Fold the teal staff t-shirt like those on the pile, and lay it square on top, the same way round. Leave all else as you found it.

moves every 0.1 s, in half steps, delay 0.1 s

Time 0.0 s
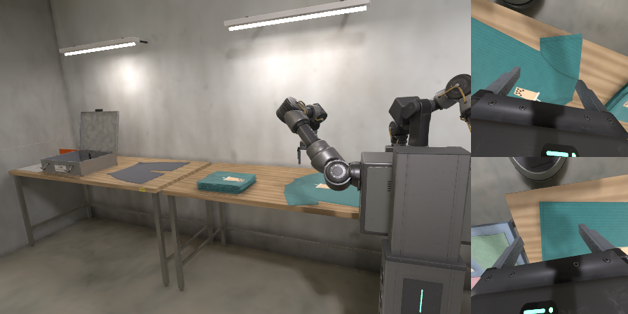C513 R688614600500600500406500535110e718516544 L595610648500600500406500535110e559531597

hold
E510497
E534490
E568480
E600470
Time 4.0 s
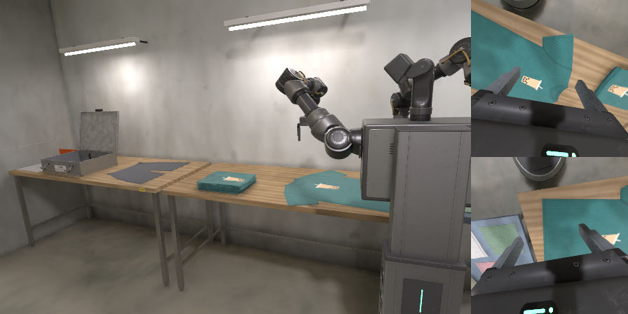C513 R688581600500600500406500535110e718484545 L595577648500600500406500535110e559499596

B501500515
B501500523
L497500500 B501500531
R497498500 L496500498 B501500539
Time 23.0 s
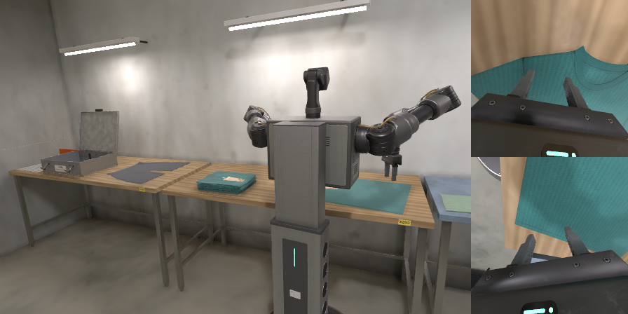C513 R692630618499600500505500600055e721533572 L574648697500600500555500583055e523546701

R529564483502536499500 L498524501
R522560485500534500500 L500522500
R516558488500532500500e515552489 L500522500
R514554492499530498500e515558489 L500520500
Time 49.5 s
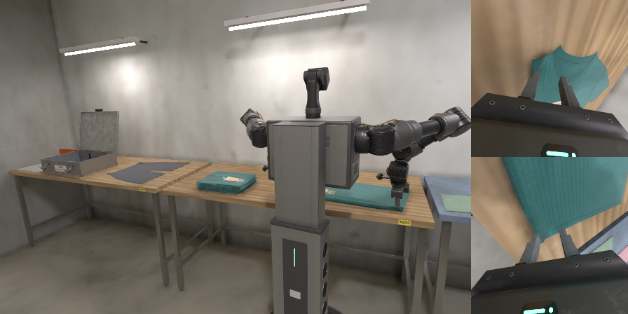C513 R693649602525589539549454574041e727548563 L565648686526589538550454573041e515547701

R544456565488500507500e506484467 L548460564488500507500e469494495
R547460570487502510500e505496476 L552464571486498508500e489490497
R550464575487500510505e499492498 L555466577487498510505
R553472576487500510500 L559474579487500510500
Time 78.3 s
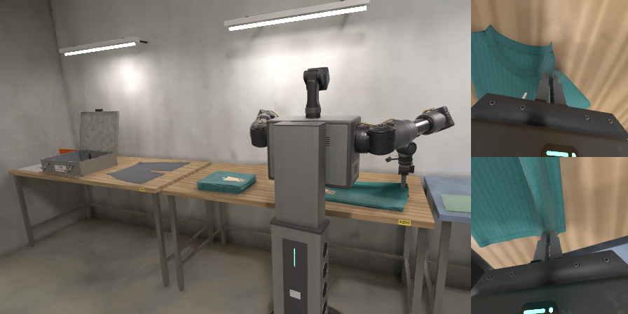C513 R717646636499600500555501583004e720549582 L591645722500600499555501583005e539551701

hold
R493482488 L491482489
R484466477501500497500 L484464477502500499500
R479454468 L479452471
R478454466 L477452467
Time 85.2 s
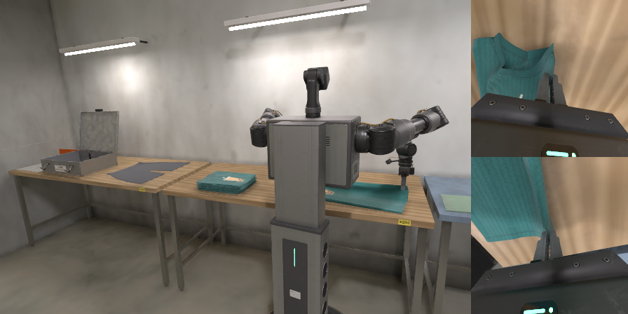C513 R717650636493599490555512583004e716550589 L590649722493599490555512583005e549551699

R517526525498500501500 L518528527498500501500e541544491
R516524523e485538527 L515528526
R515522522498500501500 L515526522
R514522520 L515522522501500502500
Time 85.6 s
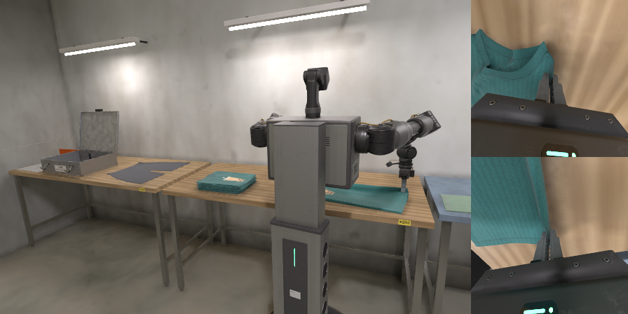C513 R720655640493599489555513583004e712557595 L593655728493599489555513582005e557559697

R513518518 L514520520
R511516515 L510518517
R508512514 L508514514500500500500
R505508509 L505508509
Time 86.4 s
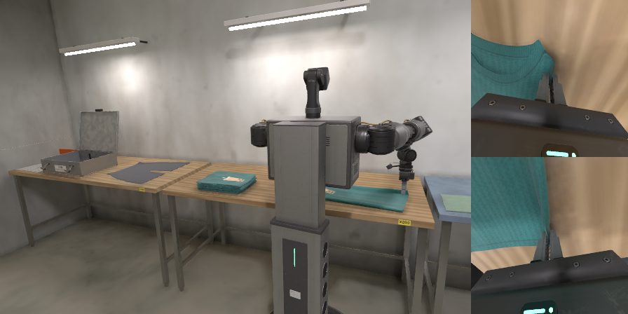C513 R723659644492599489555514583004e707561600 L596659731492599489555514582005e565565694

R500500500
hold
hold
R500500500500500500522 L500500500500500500521
L500500500
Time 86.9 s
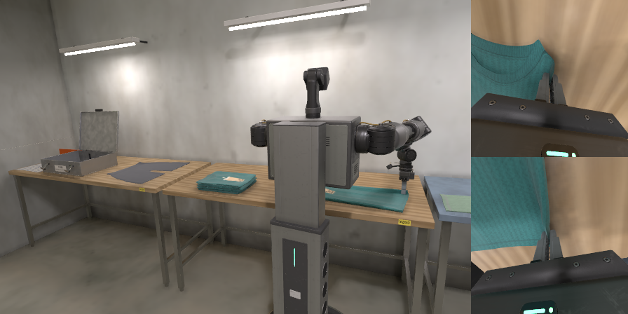C513 R723659644492599488555514583004e707562601 L596659731492599489555514582005e565565694

R500500500
hold
hold
hold
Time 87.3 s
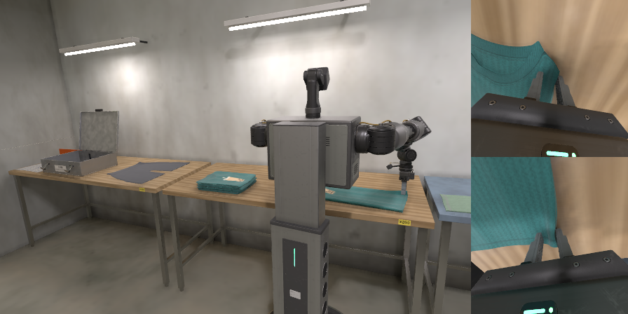C513 R723659644492599488554514583026e707562601 L596659731492599489555514582026e565565694

R500498500502500499500 L501498502
R505496509505500497500 L507496508503500498500
R511492515509500495500 L511494515507500496500
R513486518509500492500 L513484518509500492500e482494508
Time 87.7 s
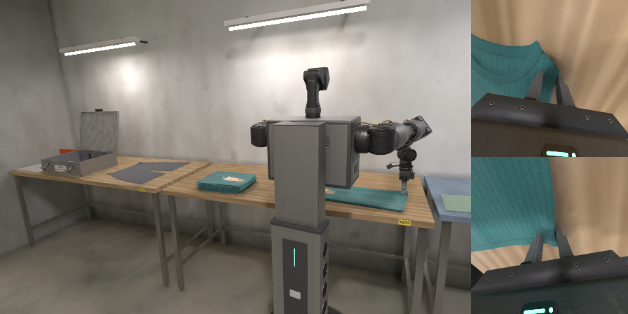C513 R724658646494599491555511583026e708561600 L597658733493599491555511583026e565564694

R512476516511500491503 L511476519511500491504
R508462514511502491500 L508462514511500491500
R505454509512500493500 L507456508512500493500
R504464502509500495500 L504464502
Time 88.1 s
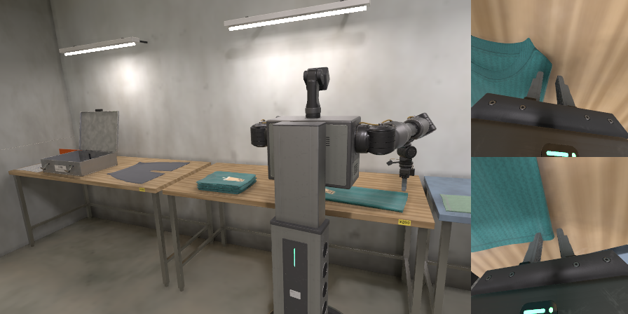C513 R726652649499600498555502583029e711556595 L599652736499600498556502583030e558559697

hold
hold
hold
hold
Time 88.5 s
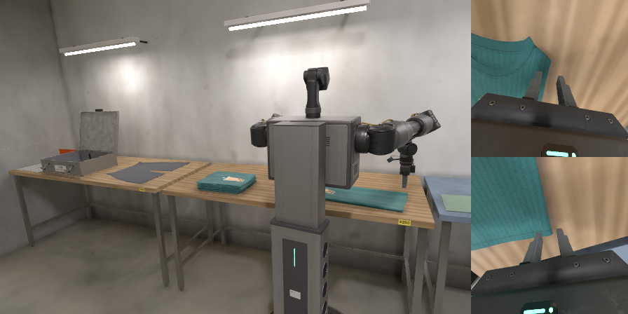C513 R726650649500600500555500583029e712554594 L599650736499600500555501583030e557558697

hold
hold
hold
hold
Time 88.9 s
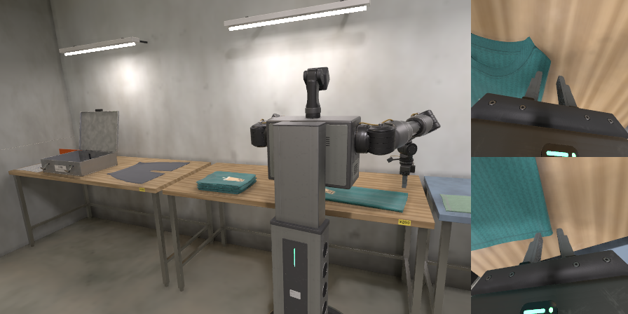C513 R726650648500600500555500583029e712554594 L599650736499600500555501583030e557558697

R500502500
hold
R500500500
hold
hold
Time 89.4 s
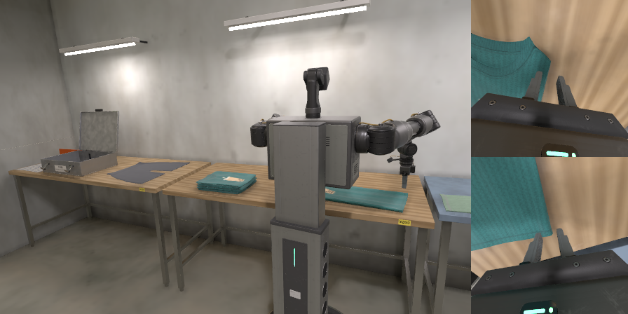C513 R726650649500600500555500583029e712554594 L599650736499600500555501583030e557558697

hold
R496494500500506500500 L500492496499506498500
R493486500500512500504 L500486488499512498503
R488478500500518500500 L502478483500518500500
R483476503500522500506 L502478476500520500505
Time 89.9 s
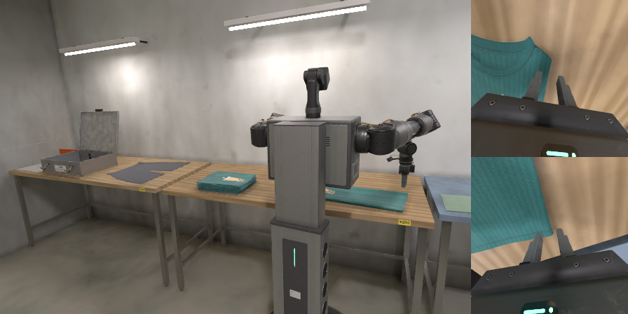C513 R725648649500600500561500579031e713553593 L599648734500600499561501579033e555556698

R478476506500524500500 L505474469500524500500
R474476510500526500503 L507474459500526500503
R467474514500528500500 L511474450500530500500
R460474518500532500503 L512474440500532500503
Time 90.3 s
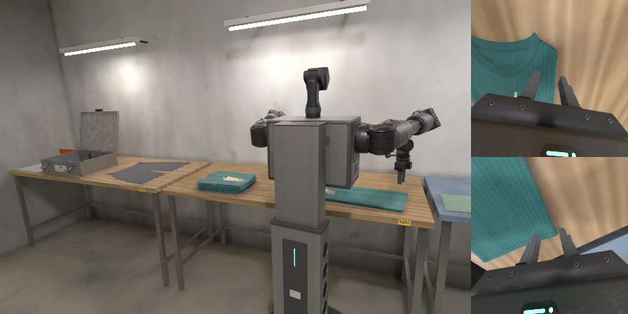C513 R720643651500600500574500567038e712551594 L601643727500600500574500567038e551550698

R453476522500534500500 L513474430500532500500
R449478527500534500503 L514476420500534500504
R443480533500536500500 L518478411500536500500e498472497
R437482539498538501504e466486538 L522480402499538498503e508472493
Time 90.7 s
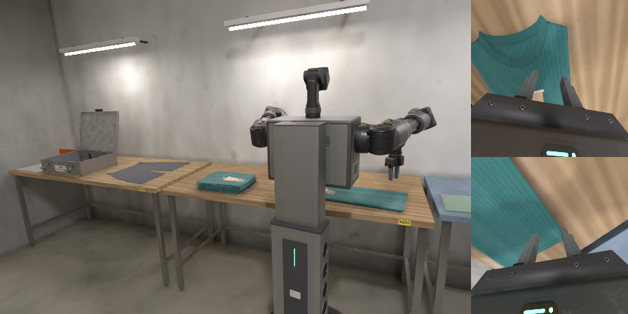C513 R710639656501600500588499548044e709550598 L604638712500600501587500548045e549545698

R430486543500538500500e460486543 L524484394497538499500
R428488544500538500503e455488546 L524488389498538501504
R426494547500538500500e456498544 L526492388498540501500
R425500550500540500504e447500549 L528498385500540500503
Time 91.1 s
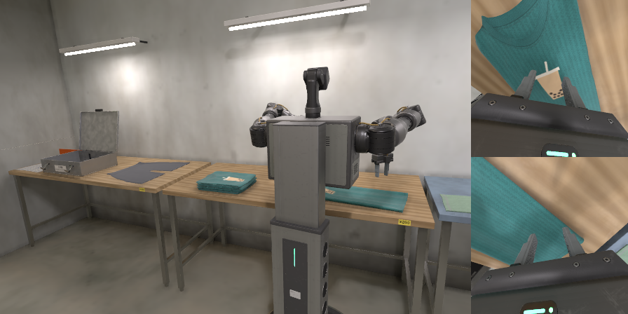C513 R696637664500600500597500524051e700548606 L609636691500600500597500524052e554541696

R423504551500540500500 L529502386500540500500
R425506550500540500503 L529506389498540501503
R427512546500538500500e439516546 L530510395498538501500
R432516546500538500500e440516544 L530516400498538501500
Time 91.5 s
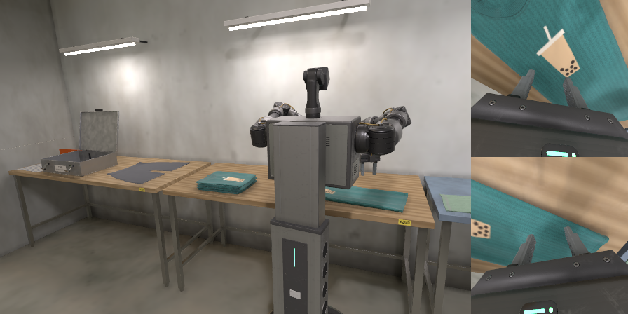C513 R681638674500600500600500497058e689550616 L615637669500600500600500497058e565540692

R435522544500536500500e434514542 L530522407499536498500
R441524541500536500500e437516539 L528524417499536498500
R444526539502534499500e438528533 L527528427499534498500
R451526535502532499503e443532530 L525528435500532500503
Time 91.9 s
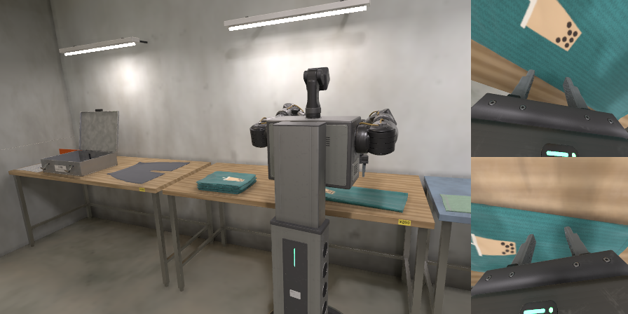C513 R669642682500600500596500472058e675554624 L620641653500600500596500473058e578544686

R459530528500530500500 L523532448500530500500
R466530524500528500500 L522532458500528500500
R470530520500526500500 L519532468500526500500
R475528517500522500500 L516532475500524500500
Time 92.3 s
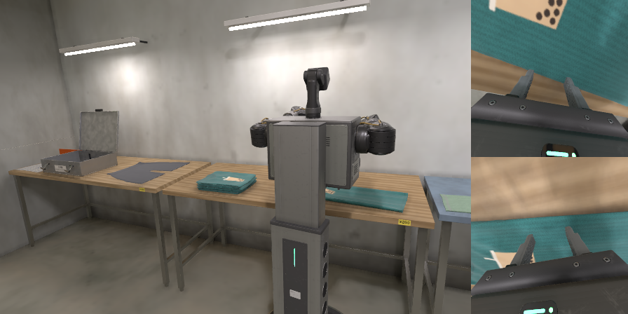C513 R662648687500600499589500454061e664561628 L625648644500600500589500455061e586549680

R482526513502518499500 L513530483500520500500
R487522510502516499500 L511526487499516498500
R491514505 L508514493
R497506502500504500500 L502506496500504500500
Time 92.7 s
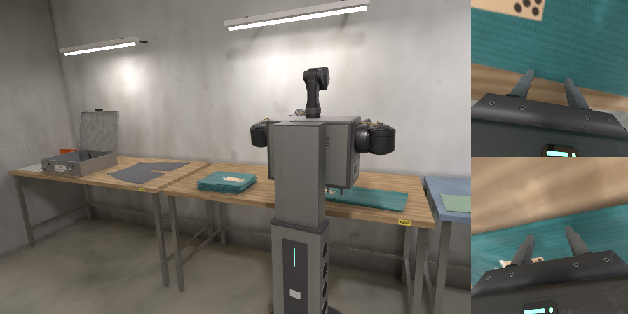C513 R659653689500600500583500445061e658565630 L627653641501600500584499445061e589552678

L500500500
hold
hold
R499506498 L501506502
R499512498 L501512502
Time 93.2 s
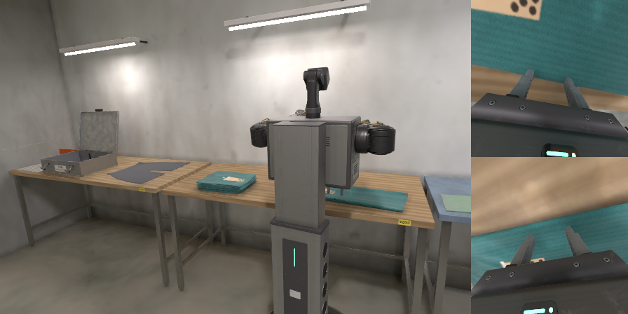C513 R659653689500600500583500444061e658566630 L627653641500600500583500445061e589553678

R500518496 L501518502
R500520496 L504520502
R499522494 L504522502
R497522495 L504522502
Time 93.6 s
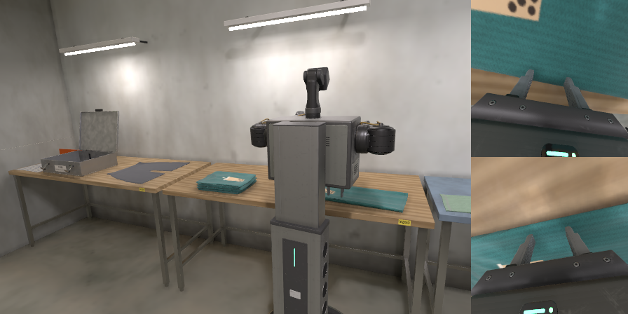C513 R659656688500600500583500445061e659568629 L628656642500600500583500445061e590556677

R498520497 L503520501
R499516498 L503516501
R499508498500500500497 L501510502
hold
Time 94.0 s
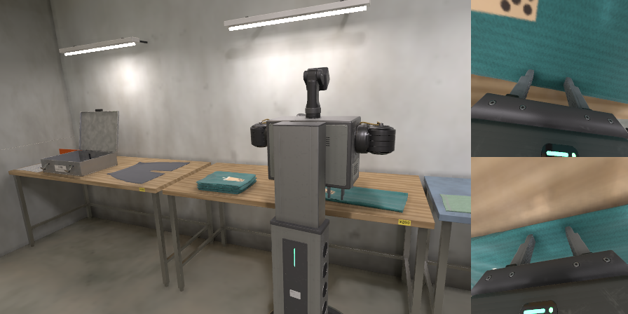C513 R658660687500600500583500445061e659570629 L628660642500600500583500445061e590558677

hold
hold
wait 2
R502502499
R502504499500500500503 L500502500
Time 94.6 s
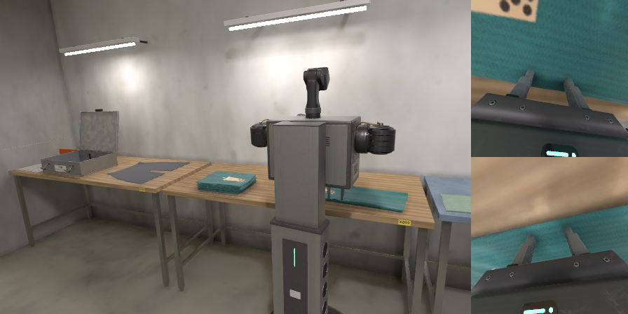C513 R658660687500600500583500445058e659570629 L628660642500600500583500445061e590558677

R500506500 L500504500
R498508501
R498508501500500500497 L500504500
R500508500 L500504500
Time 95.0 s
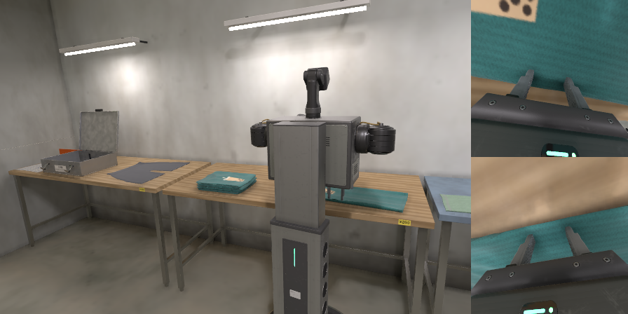C513 R658662687500600500583500444061e658571629 L628660642500600500583500445061e590559677

R500508500
L499504498
hold
L500506500
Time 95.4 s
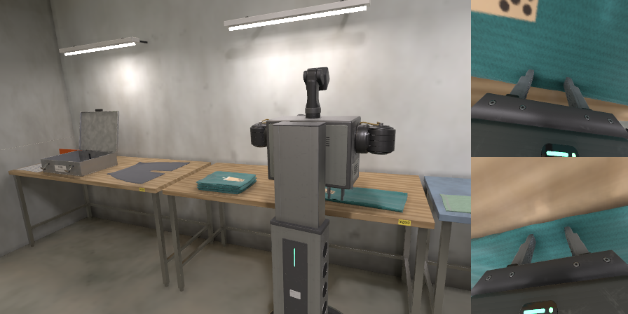C513 R658662687500600500583500444059e658571629 L628661642500600500583500445061e590559677

hold
R499506498500500500503
hold
hold
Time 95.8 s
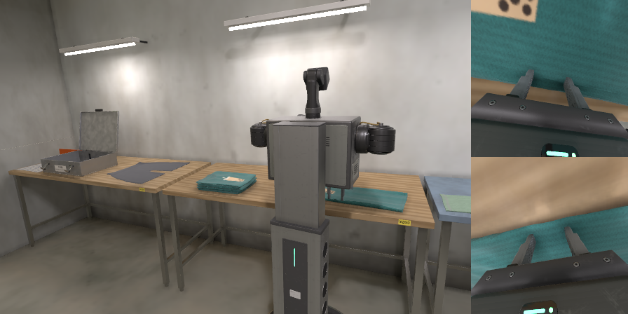C513 R658662687500600500583500444061e658571629 L628661642500600500583500445061e590559677

R500506500500500500497
hold
hold
hold
R497506499498500501495 L498504501500500500493
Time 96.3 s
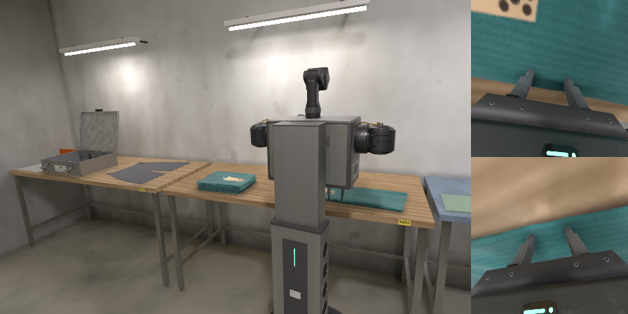C513 R658662687500600500583500444059e658571629 L628661642500600500583500445061e590559677

R497508502 L497504502
R493508504500500500493 L493504504500500500490
R491506505 L493504504500500500493
R492508502500500500493 L491504505500500500490
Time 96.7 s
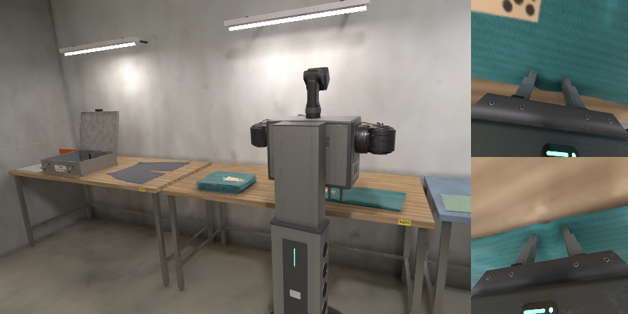C513 R658662688500600500583500444047e656572630 L627661642500600500583500445047e590559678

R493508504 L493504504
R493506504498500501493 L492504507500500500492
R490506506 L492504507
R491508505500500500493 L492504507500500500493
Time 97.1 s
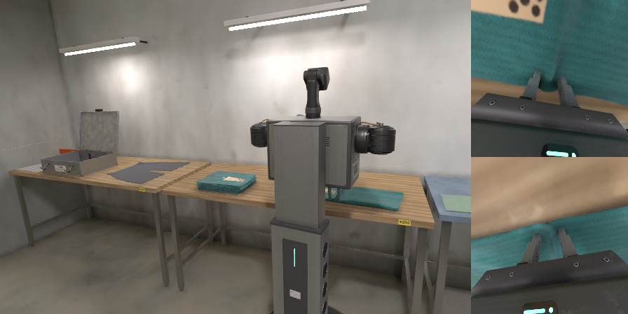C513 R657662689500600500583500444034e653573630 L626662643501600500583500445033e588560679

R491508505 L492506507
R493508504500500500493 L494506506498500501493
R490506506 L492504507
R491508505498498501493 L492506507500500500492
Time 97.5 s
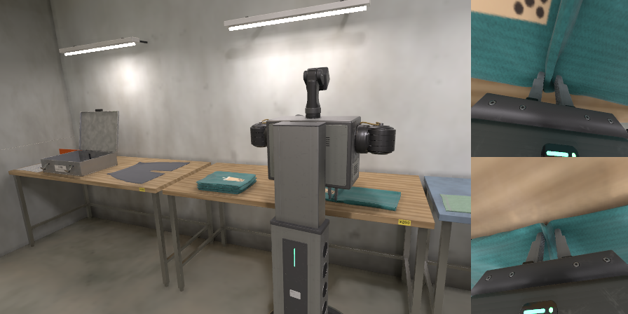C513 R655662689501600500583500444021e650573630 L625662644500600500583500445021e587560680

R490508506 L491506508
R491508505501500502493 L492506507501500502493
R493508504501500502493 L494506506501500502493
R497508502500500500495 L496506505
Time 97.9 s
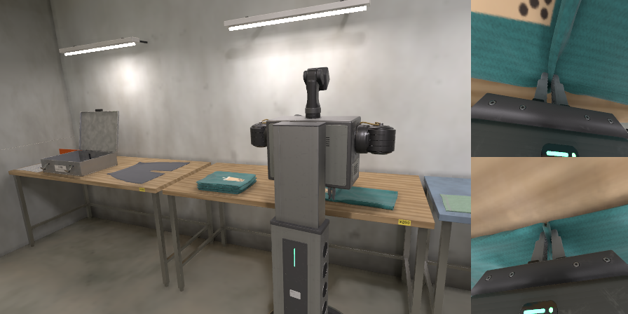C513 R654662690500600501583500444009e648574631 L623662645501600500583500445008e586560681

R497508502498500501495
hold
hold
hold
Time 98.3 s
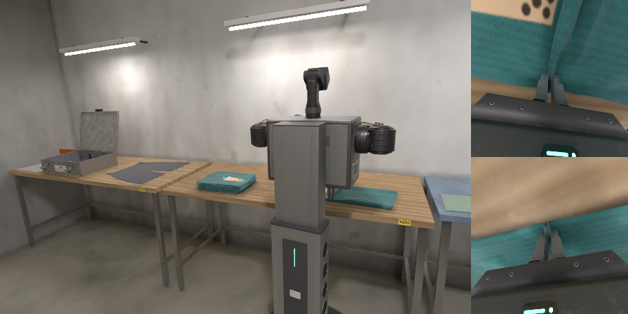C513 R654662691500600500583500444008e646575631 L623662645500600500583500445008e586559681

hold
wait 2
R494498497 L503494501498500501500
R494490497498496501500e518480499 L504484500
R497480499e525468499 L503478501
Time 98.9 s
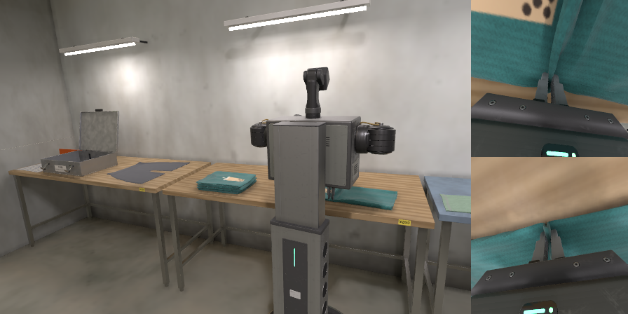C513 R653661691500600500583500445008e648573631 L623661645500600500583500445006e586558681

R502470499e527464498 L501472497
R502464496e526466501 L502466496
R501462495e527466498 L502462496
R502460496e523468496 L502460496
